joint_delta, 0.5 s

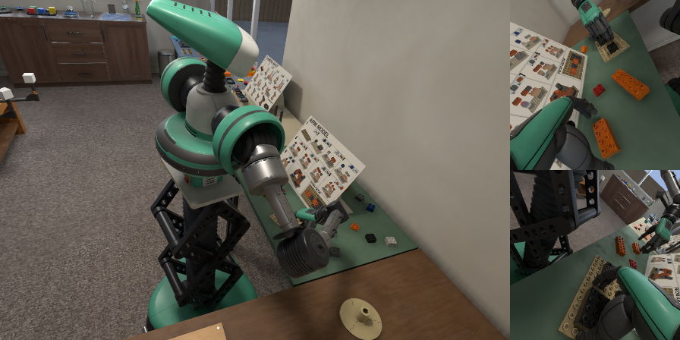R joints -16 64 -12 113 92 -65 -82, 266 -259 25, -2 0 -100, -9 100 0, 80, tips 15 -1 124, 23 94 125, 6 95 125, -10 40 66, -21 39 59. L joints 48 58 -77 110 81 -43 -36, 369 119 43, -1 1 -100, -22 98 1, 84, tips 15 3 124, 23 -96 125, 7 -97 125, -10 -40 66, -21 -39 59. Torso joints 340. Base. Camera -372 -743 884, 49 63 -60, 83 -54 11

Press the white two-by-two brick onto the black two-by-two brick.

R458543561541535505529499t500500500i500500500m500500500r500500500l500500500 L500500500500500500500501t500499500i500500500m500500500r500500500l500500500
